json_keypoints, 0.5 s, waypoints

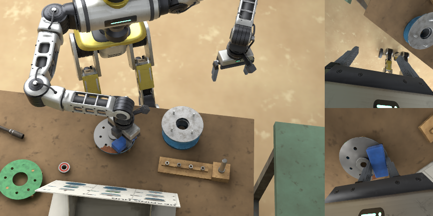R 473 -81 853, 0 0 -100, 87 50 0, 39. L 390 326 999, 0 0 -100, 0 -100 0, 110. Base. Camera 1332 -286 2466, -50 20 -84, 28 96 6
{"right": {"points": [473.8, -80.9, 973.4, 447.8, -95.7, 853.5, 499.0, -66.2, 853.3]}, "left": {"points": [389.8, 326.2, 1118.9, 389.8, 261.2, 998.9, 389.9, 391.2, 998.9]}, "base": [0.0, 0.0, 0.000]}

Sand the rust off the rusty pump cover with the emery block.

{"right": {"points": [482.6, -101.1, 970.4, 459.8, -111.1, 850.5, 504.6, -91.0, 850.3]}, "left": {"points": [390.0, 326.6, 1118.6, 390.0, 261.6, 998.6, 390.0, 391.6, 998.6]}, "base": [-0.2, 0.1, 0.000]}
